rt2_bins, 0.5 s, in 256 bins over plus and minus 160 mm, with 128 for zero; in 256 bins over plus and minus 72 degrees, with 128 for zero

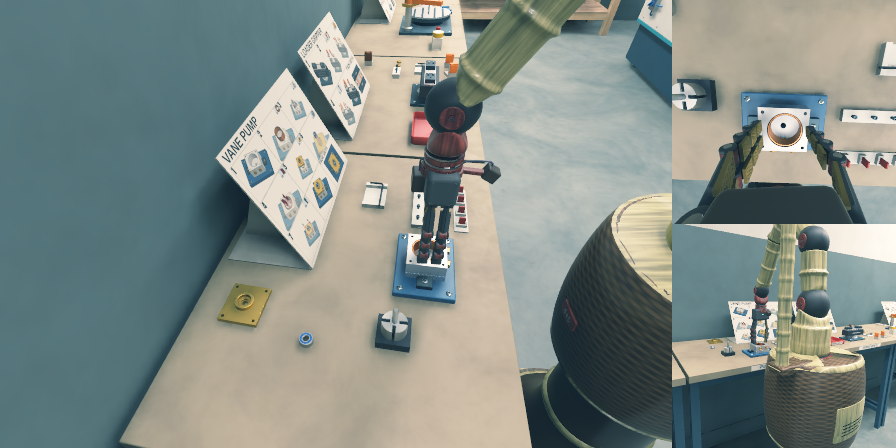R 486 -61 79, 1 0 -100, 0 -100 0, 70. Camera 585 487 613, 11 -73 -67, -99 -11 -4

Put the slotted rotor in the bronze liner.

0 151 188 144 128 128 128 205
